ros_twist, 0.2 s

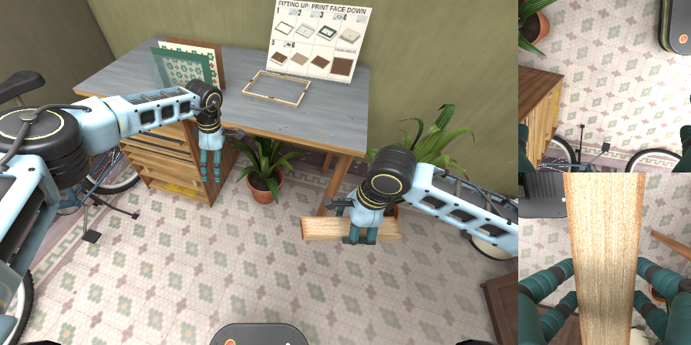R 364 -226 914, -1 0 -100, 100 0 -1, 47, tips 18 -31 130, 19 32 131, -19 32 131, -19 -31 131. L 585 128 914, 0 0 -100, -100 9 0, 112, tips 19 81 121, 19 -81 121, -19 -81 121, -19 81 121. Base. Head 0 51. Camera 127 -1 1430, 62 0 -78, 0 -100 0

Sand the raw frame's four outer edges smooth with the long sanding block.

right_twist: {linear: {x: 0.000, y: -0.002, z: 0.000}, angular: {x: 0.00, y: 0.00, z: 0.00}}
right_gripper: {position: 0.033}
right_thumb: {thumb_x: 0.000, thumb_y: 0.000, thumb_z: 0.000}
right_index: {index_x: 0.000, index_y: 0.000, index_z: 0.000}
right_middle: {middle_x: 0.000, middle_y: 0.000, middle_z: 0.000}
right_ring: {ring_x: 0.000, ring_y: 0.000, ring_z: 0.000}
left_twist: {linear: {x: 0.000, y: -0.002, z: 0.000}, angular: {x: 0.00, y: 0.00, z: 0.00}}
left_gripper: {position: 0.112}
left_thumb: {thumb_x: 0.000, thumb_y: 0.000, thumb_z: 0.000}
left_index: {index_x: 0.000, index_y: 0.000, index_z: 0.000}
left_middle: {middle_x: 0.000, middle_y: 0.000, middle_z: 0.000}
left_ring: {ring_x: 0.000, ring_y: 0.000, ring_z: 0.000}
cmd_vel: {linear: {x: 0.155, y: 0.014}, angular: {z: -0.10}}
head: {pan: 0.00, tilt: 0.00}
